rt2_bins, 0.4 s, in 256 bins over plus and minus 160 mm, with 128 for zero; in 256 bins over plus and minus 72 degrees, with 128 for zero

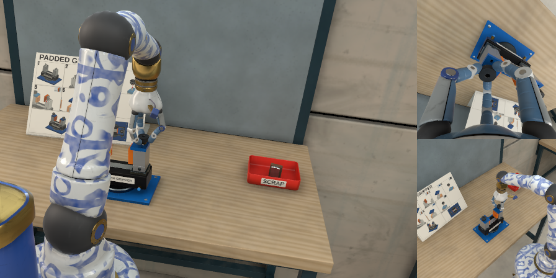R 491 37 179, 1 0 -100, -12 99 0, 25, tips 0 -18 146, 19 10 146, -18 13 146. Camera -469 -332 706, 88 17 -45, 24 -97 10

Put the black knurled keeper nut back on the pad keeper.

0 128 129 128 129 128 49 237 128 128 128 128 129 127 127 127 128
